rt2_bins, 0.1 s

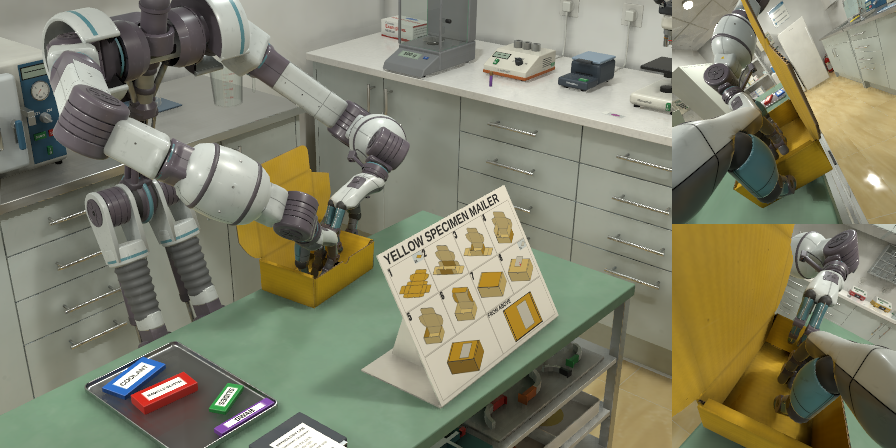R 618 -34 906, -18 0 -98, -13 99 3, 21, tips 22 38 153, 30 78 154, 6 79 155. L 588 97 934, 3 -24 -97, -13 96 -24, 37, tips 22 -32 153, 30 -89 155, 5 -89 154. Base. Camera 1962 -1328 1905, -63 65 -42, 72 69 -2

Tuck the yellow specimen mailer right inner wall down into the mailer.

0 128 128 128 128 128 128 199 128 128 128 128 128 128 128 127 127 128 128 128 131 128 128 211 128 127 127 128 128 128 128 129 127 128 128 128
